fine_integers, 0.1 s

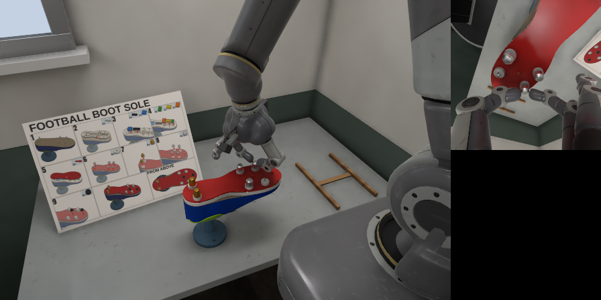R 454 57 183, 11 -20 -97, 87 49 0, 13, tips 0 -21 158, 30 104 172, 0 16 160, -30 103 172. Base. Camera -78 331 656, 76 -28 -59, -36 -93 -2
45419,5741,18274,14785,25422,-1734,1312,0,-2078,15813,3034,10381,17245,0,1563,16005,-3034,10336,17226,0,0,0

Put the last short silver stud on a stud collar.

45425,5738,18272,14783,25422,-1734,2273,0,-2378,15813,3034,11481,16445,0,2202,16003,-3034,11636,16426,4,5,-1
